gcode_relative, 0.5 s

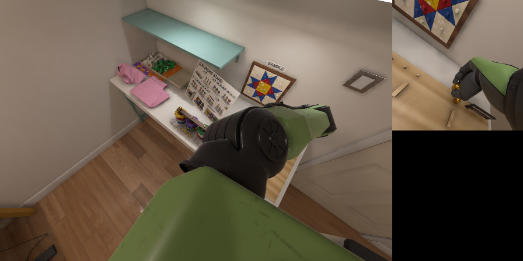R -136 -718 848, 0 1 -100, -12 -99 -1, 15, tips 15 31 124, 23 60 125, 6 62 125, -10 43 57. Base. Head -58 60. Camera 85 -57 1593, 26 -42 -87, -85 -53 0

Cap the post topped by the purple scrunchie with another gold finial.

G91 G1 X-0.3 Y0.5 Z3.9 A0.0 B0.0 C0.0 S0.0
M100 (thumb) 0.1 -1.4 0.6
M100 (index) 0.2 1.0 0.1
M100 (ring) 0.0 -0.1 2.3
